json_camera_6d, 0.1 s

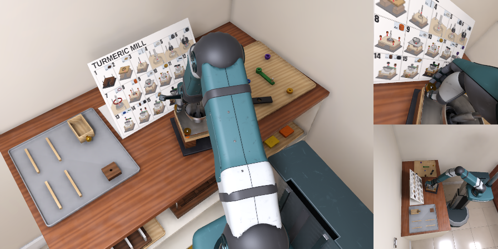R -28 -67 1234, -19 60 78, 6 -79 62, 15, tips 14 30 124, 23 62 126, 6 59 124. Base. Camera 1029, -1 -62 -78
{"arm": {"position": [-0.028, -0.067, 1.234], "rotation": [-0.980, -0.161, -0.118, 0.055, -0.785, 0.616], "gripper": 0.015, "thumb": [0.014, 0.030, 0.124], "index": [0.023, 0.062, 0.126], "middle": [0.006, 0.059, 0.124]}, "base": [0.000, 0.000, 0.000]}

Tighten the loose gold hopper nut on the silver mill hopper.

{"arm": {"position": [-0.030, -0.067, 1.234], "rotation": [-0.979, -0.165, -0.118, 0.058, -0.785, 0.617], "gripper": 0.019, "thumb": [0.014, 0.027, 0.124], "index": [0.022, 0.065, 0.126], "middle": [0.007, 0.062, 0.124]}, "base": [0.000, 0.000, 0.000]}
